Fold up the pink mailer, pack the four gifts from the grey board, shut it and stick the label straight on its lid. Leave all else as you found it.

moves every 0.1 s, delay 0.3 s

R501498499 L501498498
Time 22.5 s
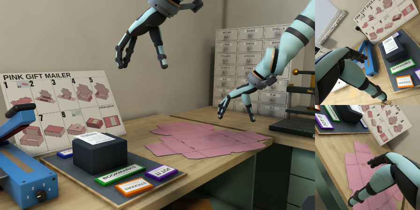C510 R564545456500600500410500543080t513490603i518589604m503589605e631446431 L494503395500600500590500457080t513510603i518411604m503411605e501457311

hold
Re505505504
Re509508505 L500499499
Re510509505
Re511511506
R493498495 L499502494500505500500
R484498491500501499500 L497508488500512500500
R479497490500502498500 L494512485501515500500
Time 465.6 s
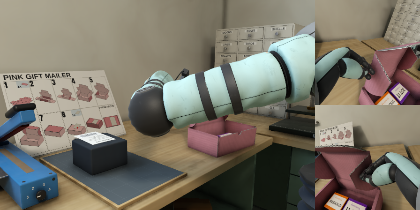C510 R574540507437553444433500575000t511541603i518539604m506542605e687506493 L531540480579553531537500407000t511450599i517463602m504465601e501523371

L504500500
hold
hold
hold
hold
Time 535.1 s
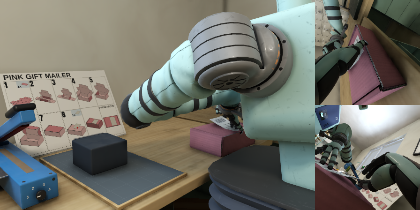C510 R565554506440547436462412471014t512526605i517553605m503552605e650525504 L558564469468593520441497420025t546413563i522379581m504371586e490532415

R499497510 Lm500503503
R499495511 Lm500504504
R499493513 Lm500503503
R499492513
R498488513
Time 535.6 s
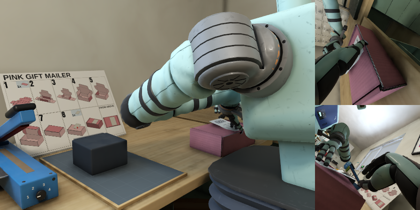C510 R564553511440547436462412471014t512526605i517553605m503552605e647525505 L558564469468593520441497419025t546413563i523379580m504372586e490532415

R498485513 Lm500503504
R499490507 Li506509508
R499496501
hold
Li506510509
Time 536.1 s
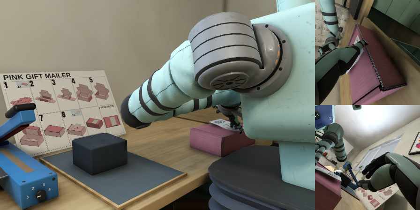C510 R563548519440547436462412471014t512526605i517553605m503552605e644524508 L558564469468593520441497419025t546413563i523379580m504372586e490532415

L499503498
L499499498m501503503
R500498499 L500495499i506510509
L500491498i505509508m500502502
L499488499m500499499
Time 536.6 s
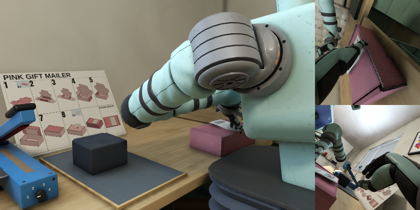C510 R563548519440547436462412471014t512526605i517553605m503552605e644524508 L558564469468593520441496419024t546413563i523380581m504372587e490531415

L494488506495501504500i503504503m500497497
L488490513493501506500i497496497
L487493515495500504500i495492493
L487495515i494492493
L489498512
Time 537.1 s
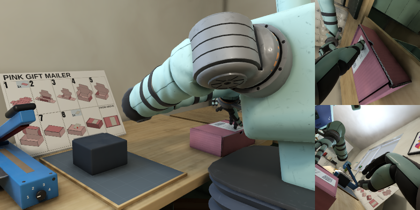C510 R563548519440547436462412471014t512526605i517553605m503552605e644524508 L556559472463592514441489420020t546413563i529389589m504372587e491525419

L491500507
L495500502
hold
L500499499
hold
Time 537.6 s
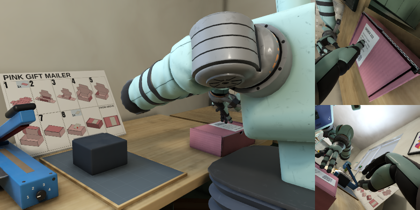C510 R563548519440547436462412471014t512526605i517553605m503552605e644524508 L550558478461592511441485421024t546413562i523380582m504371586e490523419

hold
L500503498
L500507497
L500508497
L500506498
L500504499
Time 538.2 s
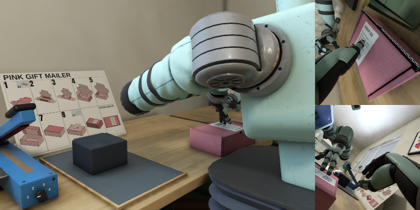C510 R563548519440547436462412471014t512526605i517553605m503552605e644524508 L550560478461591511441485421024t546413562i523380582m504371586e490524418

hold
hold
Li502501502m501501501
hold
Li503502502
